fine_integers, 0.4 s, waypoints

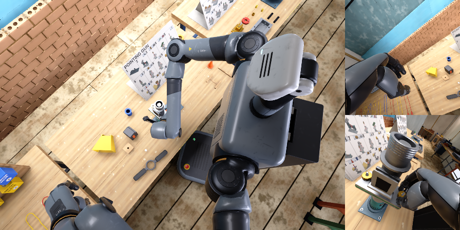R 348 -50 183, 16 -7 -98, -42 -91 0, 16, tips 17 33 123, 25 64 124, 6 65 124, -13 40 60. L 471 369 659, 0 0 -100, -94 34 0, 32, tips 17 -23 124, 26 -71 125, 6 -71 124, -13 -40 66. Base. Camera 229 252 1302, 8 -28 -96, -96 -28 0
34807,-4998,18331,30243,-6599,2740,1571,1724,3264,12332,2511,6442,12404,560,6529,12367,-1323,4007,5992,47149,36877,65892,18024,-25725,36,3152,1702,-2303,12370,2574,-7137,12496,560,-7072,12438,-1311,-4017,6637,0,0,0

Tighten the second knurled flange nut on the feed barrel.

34662,-5066,18291,27801,-12677,2467,1547,1718,3140,12341,2509,6519,12402,560,6612,12354,-1328,4037,5982,47061,36844,65927,18028,-25729,36,3147,1695,-2313,12370,2560,-7191,12494,560,-7066,12441,-1317,-4016,6647,-7,-3,0
